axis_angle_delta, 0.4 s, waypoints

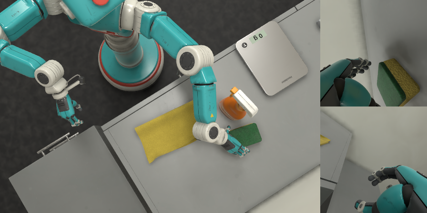R 399 19 97, 20 34 -92, 91 30 30, 32, tips 10 10 82, 16 52 82, 4 52 83, -7 27 43, -14 26 39. L 364 517 48, -43 50 -75, -75 -66 0, 63, tips 10 15 78, 14 -77 78, 3 -77 79, -8 -77 76, -19 -75 63. Camera 387 272 1008, -8 -2 -100, -22 97 0

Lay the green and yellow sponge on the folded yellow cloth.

right gripper: 3.2; thumb: 0.0 0.0 0.0; index: 0.0 -0.1 0.0; middle: 0.0 0.0 0.0; ring: 0.0 0.0 0.0; little: 0.0 0.1 0.0
left position: -1.0 1.6 -3.0; rotation: -0.34 0.94 0.00 0.6; thumb: 0.0 0.0 0.0; index: 0.0 0.1 0.0; middle: 0.0 -0.1 0.0; little: 0.0 -0.1 -0.1
